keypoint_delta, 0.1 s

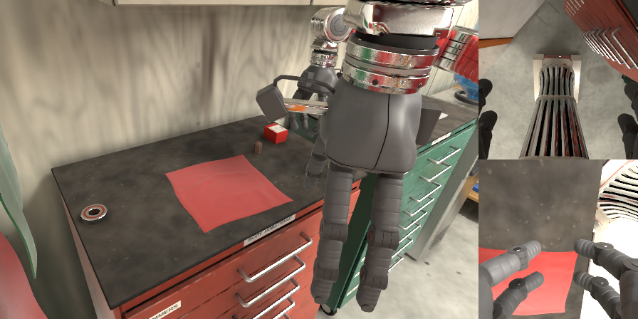R 196 327 692, -6 98 -16, 62 -9 -78, 32, tips 18 -24 147, 18 24 146, -18 24 146, -18 -24 146. L 111 213 227, 0 100 0, 14 0 99, 126, tips 18 74 147, 18 -74 147, -18 -74 147, -18 74 147. Camera 479, 4 53 85, 100 -7 0

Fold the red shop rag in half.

R480516495493497486511500504t500500500i500500500m500500500r500500500 L500500500
